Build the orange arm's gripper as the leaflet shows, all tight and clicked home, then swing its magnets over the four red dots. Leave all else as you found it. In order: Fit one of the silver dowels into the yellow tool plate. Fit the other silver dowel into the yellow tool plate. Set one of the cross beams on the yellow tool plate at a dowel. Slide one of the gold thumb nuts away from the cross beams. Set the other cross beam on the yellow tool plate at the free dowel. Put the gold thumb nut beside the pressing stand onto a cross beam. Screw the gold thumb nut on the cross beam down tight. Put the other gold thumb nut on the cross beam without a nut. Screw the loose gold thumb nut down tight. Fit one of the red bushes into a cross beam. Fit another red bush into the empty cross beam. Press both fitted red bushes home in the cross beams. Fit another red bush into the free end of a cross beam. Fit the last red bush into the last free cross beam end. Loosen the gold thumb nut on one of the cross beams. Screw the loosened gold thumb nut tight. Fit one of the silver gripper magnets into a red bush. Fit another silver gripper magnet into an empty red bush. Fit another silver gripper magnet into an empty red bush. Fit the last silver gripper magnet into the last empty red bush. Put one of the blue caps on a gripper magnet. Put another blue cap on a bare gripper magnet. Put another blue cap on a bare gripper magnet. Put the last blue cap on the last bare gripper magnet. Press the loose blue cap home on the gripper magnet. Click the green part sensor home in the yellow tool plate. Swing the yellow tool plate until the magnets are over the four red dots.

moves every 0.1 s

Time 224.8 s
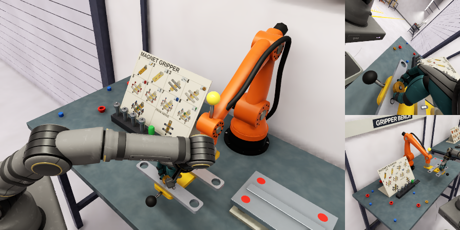C536 R502652382500600500447501585020t511523604i518557605m503555605e444596354

R501500500500541500500
R500500500500541500500
R500500501500541500500
R500500501500541500500
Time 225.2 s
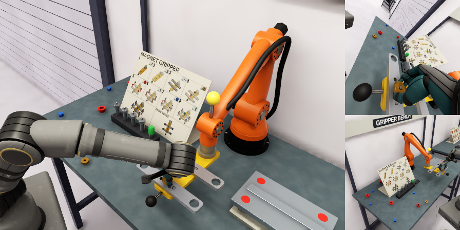C536 R502652382500600499492501600020t511523604i518557605m503555605e434588353

R500500501500541500500
R501500500500541500500t505521493m501494497
R501500500500540500500
R501500501500540500500
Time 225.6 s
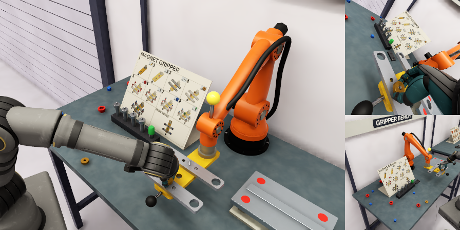C536 R502652383500600499538501592020t512522604i518557605m503554605e423581355

R500499501500540499500
R500499501500541499500
R500499501500541499500
R500499501500541500500
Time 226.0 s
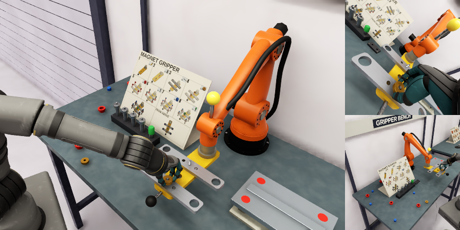C536 R502652383500600500576500565020t512523604i518557605m503555604e413577360

R500500500500540500500
R500500500500540500500
R500500500500540500500
R501500501500541500500
